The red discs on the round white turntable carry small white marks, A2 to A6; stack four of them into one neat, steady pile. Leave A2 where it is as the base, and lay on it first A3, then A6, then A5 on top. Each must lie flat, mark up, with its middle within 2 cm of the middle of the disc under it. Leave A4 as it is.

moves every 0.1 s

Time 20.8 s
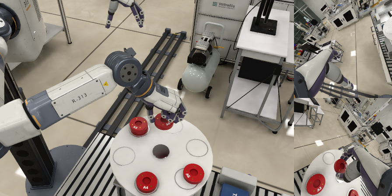C543 R510636378500600500600500509049t515514624i524577625m507578625r490543556l478542551e415600334 L479611467500600500400500491096t515512623i521394624m504394625r487393622l472396602e455560548

R473501511
R475502510
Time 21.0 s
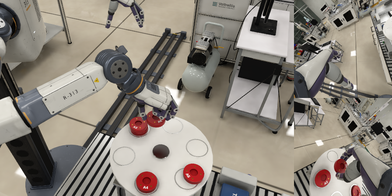C543 R505636381500600500600500509049t515514624i524577625m507578625r490543556l478542551e411597333 L479611467500600500400500491096t515512623i521394624m504394625r487393622l472396602e455560548

R477504510
R479505509
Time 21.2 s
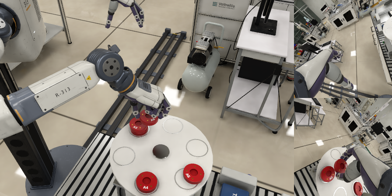C543 R500637383500600500600500509049t515514624i524577625m507578625r490543556l478542551e408595332 L479611467500600500400500491096t515512623i521394624m504394625r487393622l472396602e455560548

R483508507
R487509506
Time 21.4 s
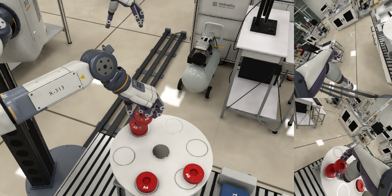C543 R496638384500600500600500509049t515514624i524577625m507578625r490543556l478542551e405593331 L479611467500600500400500491096t515512623i521394624m504394625r487393622l472396602e455560548

R491510504
R495509502
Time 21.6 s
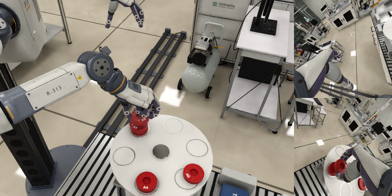C543 R494640385500600500600500509049t515514624i524577625m507578625r490543556l478542551e404593331 L479611467500600500400500491096t515512623i521394624m504394625r487393622l472396602e455560548

R498506501
hold
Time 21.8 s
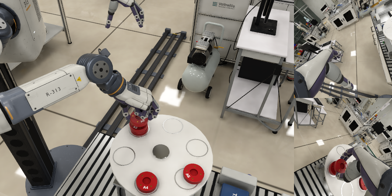C543 R494642385500600500600500509049t515514624i524577625m507578625r490543556l478542551e404593331 L479611467500600500400500491096t515512623i521394624m504394625r487393622l472396602e455560548

hold
R500500500
hold
R500501500
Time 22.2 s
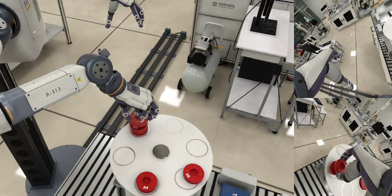C543 R493642385500600500600500509049t515514624i524577625m507578625r490543556l478542551e404593331 L479611467500600500400500491096t515512623i521394624m504394625r487393622l472396602e455560548

R500502500
R500504500
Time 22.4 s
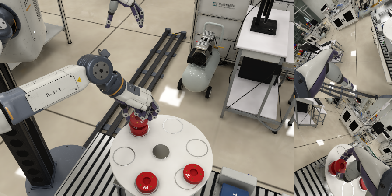C543 R493642385500600500600500509049t515514624i524577625m507578625r490543556l478542551e404593331 L479611467500600500400500491096t515512623i521394624m504394625r487393622l472396602e455560548

R500506500
R500507500
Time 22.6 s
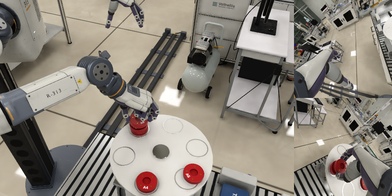C543 R493644385500600500600500509049t515514624i524577625m507578625r490543556l478542551e404593331 L479611467500600500400500491096t515512623i521394624m504394625r487393622l472396602e455560548

R500507500
R500506500
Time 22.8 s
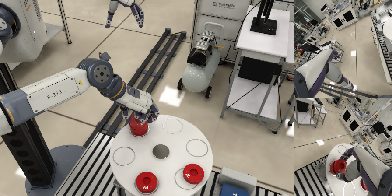C543 R493645385500600500600500509049t515514624i524577625m507578625r490543556l478542551e404593331 L479611467500600500400500491096t515512623i521394624m504394625r487393622l472396602e455560548

R500505500
R500503500
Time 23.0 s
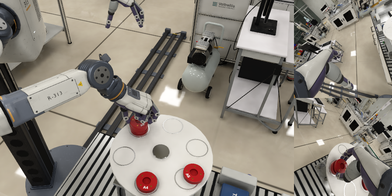C543 R493646385500600500600500509049t515514624i524577625m507578625r490543556l478542551e404593331 L479611467500600500400500491096t515512623i521394624m504394625r487393622l472396602e455560548

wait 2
Rt500512498i500495499m499494499
Rt500504500i500498500m500498500
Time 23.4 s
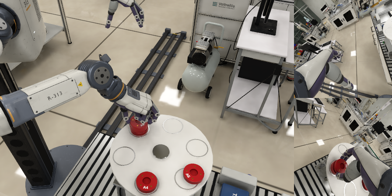C543 R493646385500600500600500509049t515514624i524577625m506578625r490543556l478542551e404593331 L479611467500600500400500491096t515512623i521394624m504394625r487393622l472396602e455560548

Rt500499500i500501500m500501500
Rt500497500i500503500m501503500
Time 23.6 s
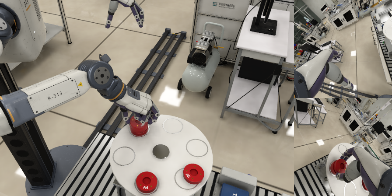C543 R493646385500600500600500509051t515513624i524577625m506579625r490543556l478542551e404593331 L479611467500600500400500491096t515512623i521394624m504394625r487393622l472396602e455560548

Rt500495500i500505500m500505500
Rt500487500i500515500m500514500r500498504l500498504
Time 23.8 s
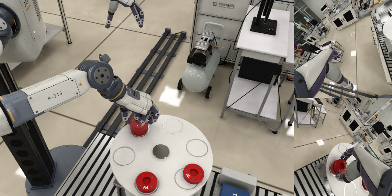C543 R493646385500600500600500509055t515511624i524580625m507581625r490543556l478542551e404593331 L479611467500600500400500491096t515512623i521394624m504394625r487393622l472396602e455560548

Rt500490500i500512500m500511500r500499504l500499503
Rt500494500r500498507l501498506
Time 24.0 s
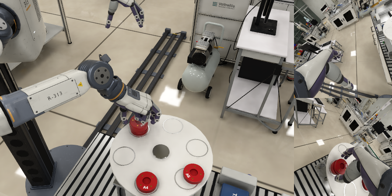C543 R493646385500600500600500509073t515502625i524590626m507591626r490542559l478540553e404593331 L479611467500600500400500491096t515512623i521394624m504394625r487393622l472396602e455560548

Rm500501500r500500504l501500503
Rr500500504l500500503
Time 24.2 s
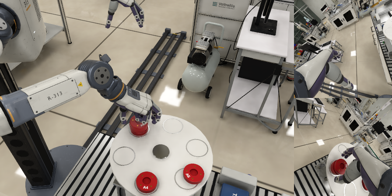C543 R493646385500600500600500509076t515501625i524592625m507592625r490541562l478540556e404593331 L479611467500600500400500491096t515512623i521394624m504394625r487393622l472396602e455560548

Rr500500502l500500502
Rr500500502
hold
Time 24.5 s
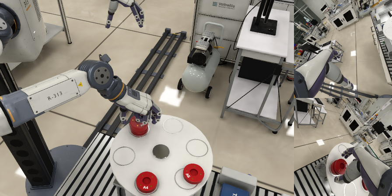C543 R493646385500600500600500509075t515501625i524592625m507592626r490541565l478540558e404593331 L479611467500600500400500491096t515512623i521394624m504394625r487393622l472396602e455560548

Rr500500501l501500501
R500498500r500499501
R501493500
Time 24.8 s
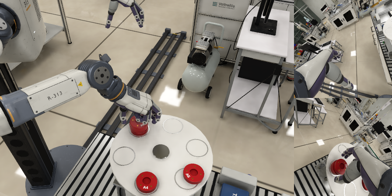C543 R493646385500600500600500509075t515501625i524592625m507592626r490541565l479540559e404593331 L479611467500600500400500491096t515512623i521394624m504394625r487393622l472396602e455560548

R502488498r500499501
R505485495l500499501
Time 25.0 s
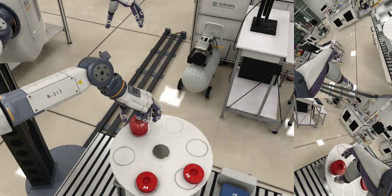C543 R494643385500600500600500509075t515501625i524592625m507592626r490540566l479540559e404593331 L479611467500600500400500491096t515512623i521394624m504394625r487393622l472396602e455560548

R508484491
R511485488
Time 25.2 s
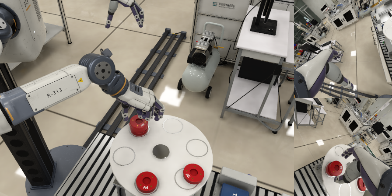C543 R496640383500600500600500509075t515501625i524592625m507592626r490540566l479539560e404593331 L479611467500600500400500491096t515512623i521394624m504394625r487393622l472396602e455560548

R513486485
R516488481
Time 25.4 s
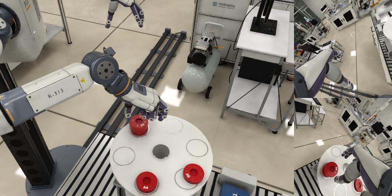C543 R499637380500600500600500509075t515501625i524592625m507592626r490540566l479539560e405593331 L479611467500600500400500491096t515512623i521394624m504394625r487393622l472396602e455560548

R519490479
R521492477
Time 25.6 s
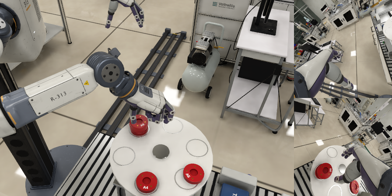C543 R503635375500600500600500509075t515501625i524592625m507592626r490540566l479539560e406594331 L479611467500600500400500491096t515512623i521394624m504394625r487393622l472396602e455560548

R522495476
R522497474
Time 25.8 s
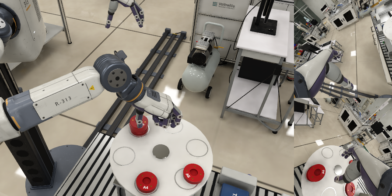C543 R507634370500600500600500509075t515501625i524592625m507592626r490540566l479539560e408595332 L479611467500600500400500491096t515512623i521394624m504394625r487393622l472396602e455560548

R522500474
R523502473e512504503
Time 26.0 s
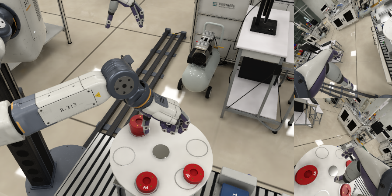C543 R512634365500600500600500509075t515501625i524592625m507592626r490540566l479539560e411597332 L479611467500600500400500491096t515512623i521394624m504394625r487393622l472396602e455560548

R524504474
R524506475
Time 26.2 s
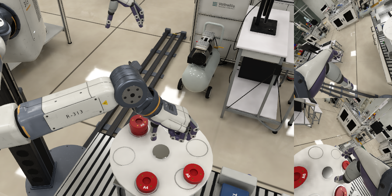C543 R517635360500600500600500509075t515501625i524592625m507592626r490540566l479539560e414598333 L479611467500600500400500491096t515512623i521394624m504394625r487393622l472396602e455560548

R523510477
R522511477
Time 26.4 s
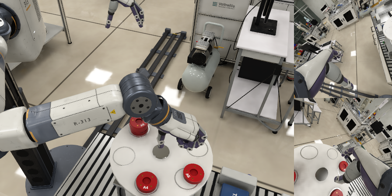C543 R521637355500600500600500509075t515501625i524592625m507592626r490540566l479539560e417600335 L479611467500600500400500491096t515512623i521394624m504394625r487393622l472396602e455560548

R520514478
R517517480
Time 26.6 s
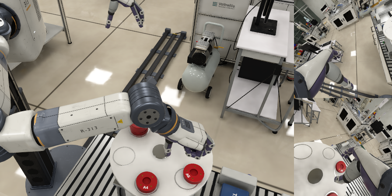C543 R525640351500600500600500510075t515501625i524592625m507592626r490540566l479539560e420602336 L479611467500600500400500491096t515512623i521394624m504394625r487393622l472396602e455560548

R514520483
R511521486
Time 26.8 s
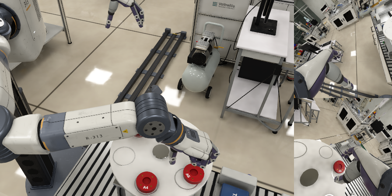C543 R528644348500600500600500510075t515501625i524592625m507592626r490540566l479539560e422603337 L479611467500600500400500491096t515512623i521394624m504394625r487393622l472396602e455560548

R508521490
R506520493
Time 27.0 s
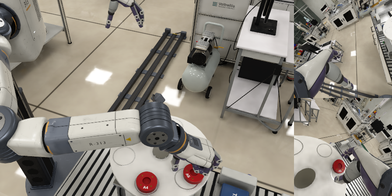C543 R529647346500600500600500509075t515501625i524592625m507592626r490540566l479539560e424605338 L479611467500600500400500491096t515512623i521394624m504394625r487393622l472396602e455560548

R504517496
R502514497
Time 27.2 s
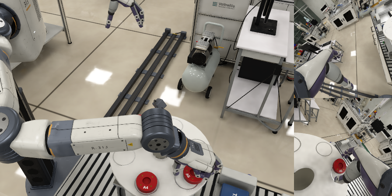C543 R530652345500600500600500509075t515501625i524592625m507592626r490540566l479539560e425606339 L479611467500600500400500491096t515512623i521394624m504394625r487393622l472396602e455560548

R500510499
hold
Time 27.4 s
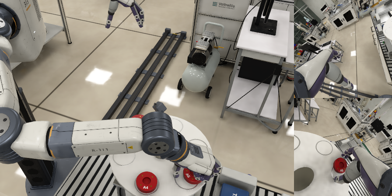C543 R530654345500600500600500509075t515501625i524592625m507592626r490540566l479539560e425607339 L479611467500600500400500491096t515512623i521394624m504394625r487393622l472396602e455560548

hold
hold
R500499500t500504500i500495500m500495500
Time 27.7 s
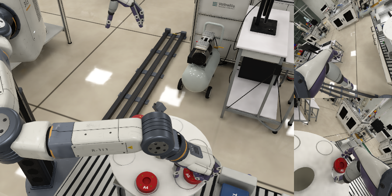C543 R530654345500600500600500509075t515501625i524592625m507592626r490540566l479539560e425607339 L479611467500600500400500491096t515512623i521394624m504394625r487393622l472396602e455560548

hold
Rt500504500i500495500m500495500
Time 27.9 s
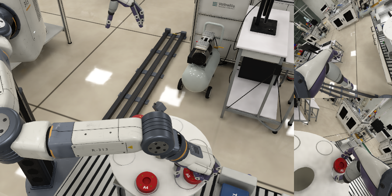C543 R530653345500600500600500509068t515504625i524587625m507588626r490540566l479539560e425607339 L479611467500600500400500491096t515512623i521394624m504394625r487393622l472396602e455560548

Rt500504500i500495500m500495500
Rt500504500i500495500m500495500
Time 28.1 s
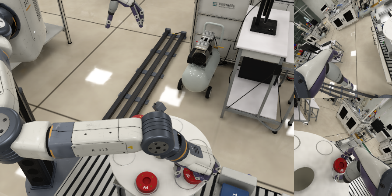C543 R530653345500600500600500509064t515506625i524585625m507585626r490540566l479539560e425607339 L479611467500600500400500491096t515512623i521394624m504394625r487393622l472396602e455560548

Rt500504500i500495500m500495500
Rt500504500i500495500m500495500
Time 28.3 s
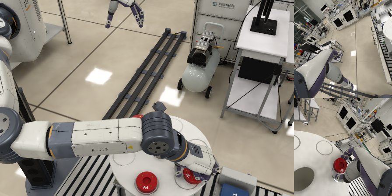C543 R530653345500600500600500509058t515509625i524582625m507582626r490540566l479539560e425607339 L479611467500600500400500491096t515512623i521394624m504394625r487393622l472396602e455560548

Rt500504500i500495500m500495500
Rt500504500i500495500m500495500
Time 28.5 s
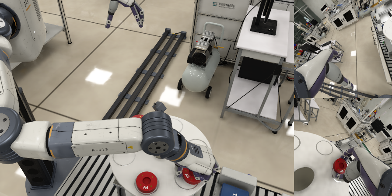C543 R530653345500600500600500509053t515511625i524579625m507579626r490540566l479539560e425607339 L479611467500600500400500491096t515512623i521394624m504394625r487393622l472396602e455560548

Rt500504500i500495500m500494500
Rt500501500i499500500m500499500
Rt500506500i499498500m500498499r500500499l500501499
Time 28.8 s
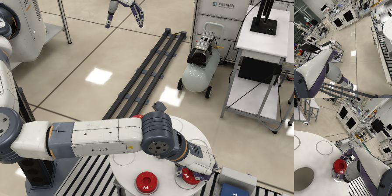C543 R530653345500600500600500509052t515510625i524577625m507577626r490540566l479539560e425607339 L479611467500600500400500491096t515512623i521394624m504394625r487393622l472396602e455560548

Rt500513499i499496499m500496498r500500497l501500497
Rt501516498i500493499m499493498
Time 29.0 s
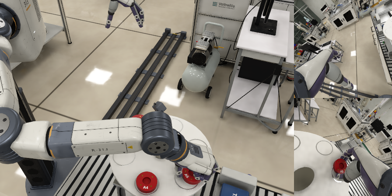C543 R530653345500600500600500509051t515512625i524578625m507578625r490540565l479539559e425607339 L479611467500600500400500491096t515512623i521394624m504394625r487393622l472396602e455560548

Rr500500497l501501497
R500497500t501515498i499492499m500491498r500500497l501501497
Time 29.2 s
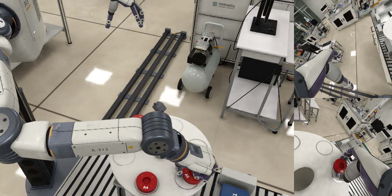C543 R530653345500600500600500509050t515513624i524577625m506577625r490540563l479539557e425607339 L479611467500600500400500491096t515512623i521394624m504394625r487393622l472396602e455560548

R499492500
R498487502r500500497l500500498
